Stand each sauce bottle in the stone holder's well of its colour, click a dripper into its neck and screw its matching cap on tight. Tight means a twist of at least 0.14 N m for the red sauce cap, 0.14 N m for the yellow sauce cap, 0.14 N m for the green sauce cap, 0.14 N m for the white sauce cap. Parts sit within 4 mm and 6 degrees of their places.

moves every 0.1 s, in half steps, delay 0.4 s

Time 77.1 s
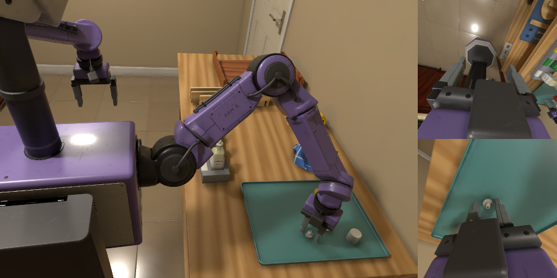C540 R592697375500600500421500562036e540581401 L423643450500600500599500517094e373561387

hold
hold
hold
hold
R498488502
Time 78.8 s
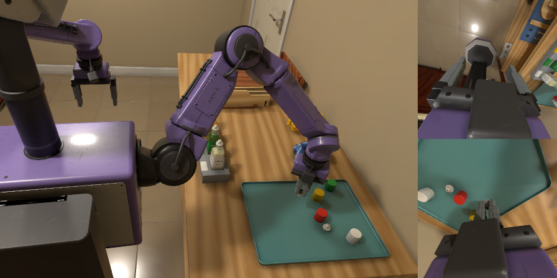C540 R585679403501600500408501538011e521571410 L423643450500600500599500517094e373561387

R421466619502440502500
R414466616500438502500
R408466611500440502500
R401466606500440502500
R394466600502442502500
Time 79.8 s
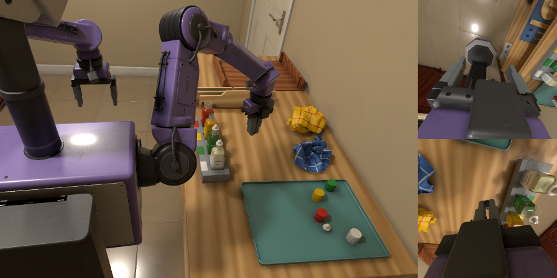C540 R546663457501600500415500447011e488565415 L423643450500600500599500517094e373561387

R409490550500474502500e458506499
R435498533500484502500
R460506521502490502500
R479506510
hold
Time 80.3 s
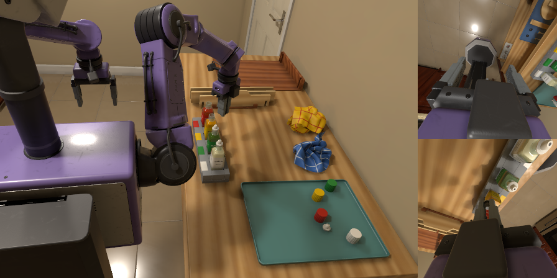C540 R523659472501600500433500425011e478564413 L422643450500600500599500517094e373561387

R498500500500500500500
R500500500
hold
hold
R502506500
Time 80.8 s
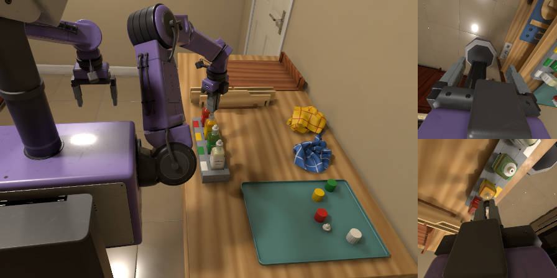C540 R516659475500600501438500421011e474565414 L423643450500600500599500517094e373561387

R502514500
R502518498
R500516500
R500516500
R498516500
R500518498
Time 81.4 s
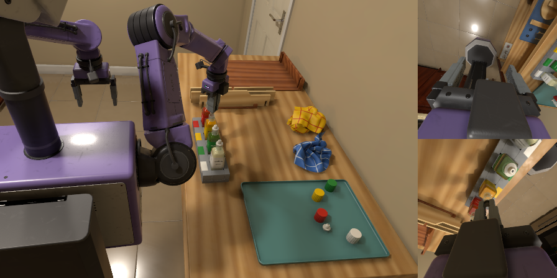C540 R516660476500600500438500421011e474566414 L423643450500600500599500517094e373561387

R500516500
R500514500
hold
R500504500
R500498500
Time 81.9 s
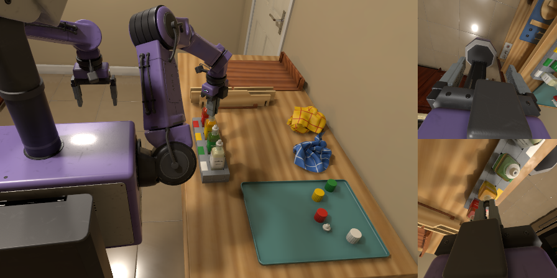C540 R516664475500600500438500421011e474567416 L423643450500600500599500517094e373561387

R500496500
hold
R500496500
hold
R500496500
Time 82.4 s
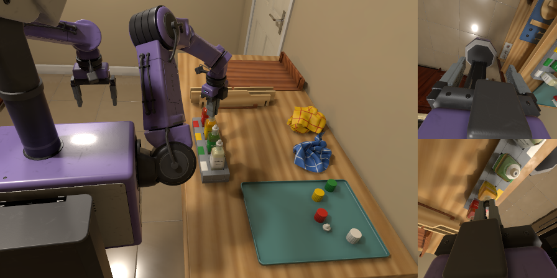C540 R516664475500600500438500421011e474567416 L422643450500600500599500517094e373561388

R500496500500500500525
hold
hold
hold
hold
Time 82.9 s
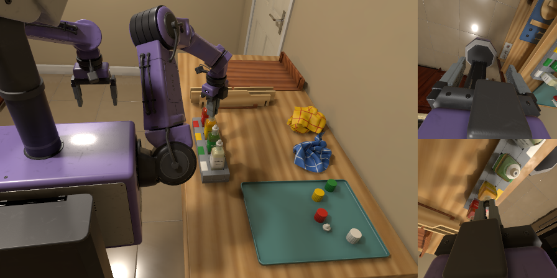C540 R516664475500600500438500421011e475567416 L423643450500600500599500517094e373561387

R506490495
R517480490
R547476471500504500500
R577482451500508500500
R605496432500514500500
R622510420500516500500
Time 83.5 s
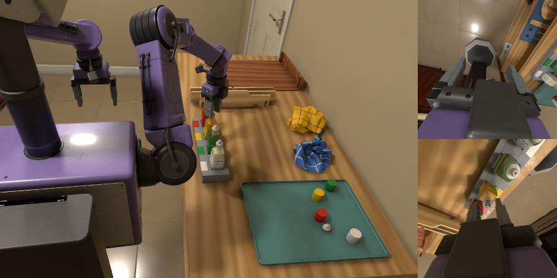C540 R517663475500600500438500421036e475566415 L423643450500600500599500517094e373561387

R627520411500520500500
R624526406498522500500
R622530400498526500500
R617530396500526498500
R615530393500528498500
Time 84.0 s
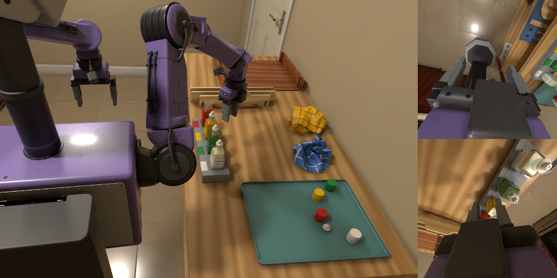C540 R534661465500600501433500426036e483563413 L422643450500600500599500517094e373561387

R613530391500528498500
R610530387498530498500e576518492
R606530384500530498500e577520487
R601530380500530498500
R597530377500528498500
